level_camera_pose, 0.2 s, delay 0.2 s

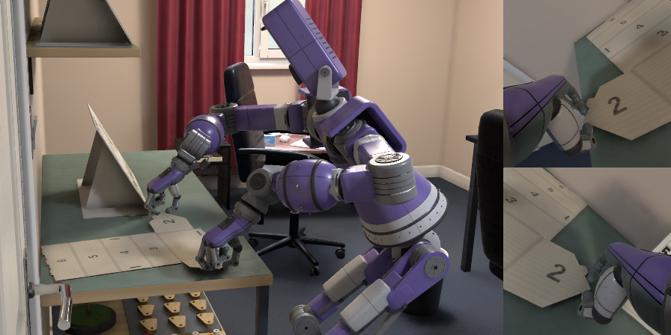R -237 628 1867, 0 100 0, -91 0 -41, 7, tips 16 31 106, 18 62 108, 7 44 65, -10 41 57. L -59 627 1474, 0 100 0, 91 0 42, 7, tips 16 -30 106, 18 -62 108, 7 -43 65, -10 -41 57. Base. Camera 1460, 1 25 97, 100 -3 0
R441657717500600500409500459007t500500500i500500500m500500500r500500500 L485657619500600500591500542007t500500500i500500500m500500500r500500500 B500500500

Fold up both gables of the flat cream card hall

R442654715500600500409500459000t502504498i501494497m500501498r500500499 L484653620500600500591500541000t502495498i501506497m500500499r500499499
